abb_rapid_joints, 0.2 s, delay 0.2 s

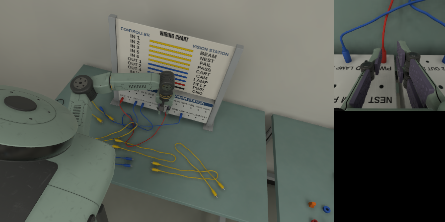R joints -25 101 79 100 88 96 104, 720 -221 102, 18 0 -98, 0 100 0, 25. Torso joints 612. Base. Camera -104 -335 1041, 66 8 -75, 25 -96 12
MoveAbsJ [-24.9,100.6,79.3,99.8,87.8,95.8,104.4], vmax, fine, tool0;
g_MoveTo 24.6;
Set_torso [612.1];
Set_base [0.0,0.0,0.0];

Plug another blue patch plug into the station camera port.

MoveAbsJ [-43.1,99.8,77.2,109.6,86.2,97.3,97.9], vmax, fine, tool0;
Set_base [0.2,-0.1,0.0];
